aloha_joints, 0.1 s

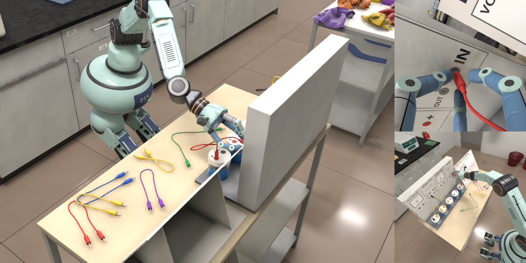R joints 38 39 78 113 34 62, 678 -395 216, 93 -11 -35, -34 11 -93, 23, tips 0 -19 147, 17 10 146, -17 10 147. Torso joints 205. Base. Camera 1004 -1303 984, -37 70 -61, 88 48 2
[0.669, 0.687, 1.360, 1.976, 0.600, 1.076, 0.16, 0.000, -0.019, 0.147, 0.017, 0.010, 0.146, -0.017, 0.010, 0.147, 0.205, 0.000, 0.000, 0.000]

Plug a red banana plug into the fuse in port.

[0.669, 0.688, 1.364, 1.995, 0.607, 1.055, 0.16, 0.000, -0.019, 0.146, 0.017, 0.010, 0.146, -0.017, 0.010, 0.147, 0.205, 0.000, 0.000, 0.000]
